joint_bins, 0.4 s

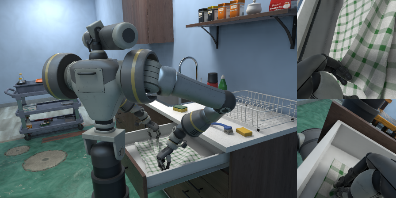R joints 58 54 -111 106 100 -49 -84, 250 -181 803, -14 -10 -98, -57 82 0, 0, tips 12 30 105, 20 39 104, 5 38 105, -8 36 47, -18 35 43. L joints 77 9 -129 54 -42 18 104, 598 4 810, 24 11 -96, -8 99 10, 27, tips 12 -19 104, 20 -60 105, 5 -59 105, -9 -34 56, -18 -33 50. Torso joints 323. Camera -672 -493 1425, 90 37 -25, 36 -93 -6

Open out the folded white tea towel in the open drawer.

128 128 128 128 128 128 128 0 128 128 128 128 128 128 128 128 128 128 128 128 128 128 128 133 136 136 141 100 131 151 84 128 128 128 128 128 128 129 128 128 128 128 128 128 128 128 128
